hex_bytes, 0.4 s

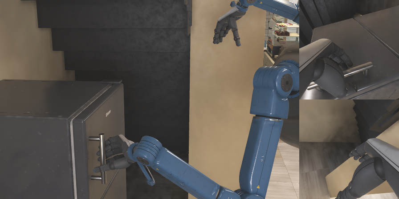R 414 254 2213, 0 100 0, -58 0 81, 136, tips 21 -15 175, 30 148 177, 6 149 178, -18 150 173, -40 147 146. L -196 647 1479, -89 42 18, -20 0 -98, 50, tips 21 -31 176, 30 -102 178, 6 -102 178, -18 -103 173, -39 -106 155. Camera 1945, 0 25 97, 100 1 0

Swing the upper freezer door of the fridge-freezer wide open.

800800800800800800000800800800800800800800800800800800800800800800800800800800800800BB38017B97FE80085A80080085B80080085B8007FF85B800
